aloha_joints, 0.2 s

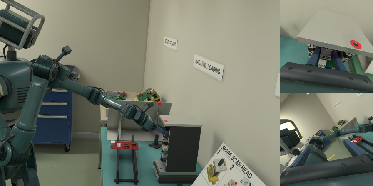R joints 55 26 -3 117 -56 86 11, 317 -96 588, -24 96 -12, 89 17 -42, 110. L joints 57 40 -64 82 7 -63 -106, 687 317 243, 82 33 -46, 37 -93 0, 44. Torso joints 501. Base. Camera 906 -1201 798, -23 95 -23, 97 25 8
[0.999, 0.692, -1.118, 1.434, 0.116, -1.093, -1.844, 0.40, 0.955, 0.446, -0.055, 2.050, -0.981, 1.499, 0.188, 1.00, 0.501, 0.000, 0.000, 0.000]

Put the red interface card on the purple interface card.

[0.952, 0.762, -1.114, 1.620, 0.097, -1.196, -1.801, 0.55, 0.955, 0.446, -0.055, 2.051, -0.981, 1.499, 0.189, 1.00, 0.501, 0.000, 0.000, 0.000]
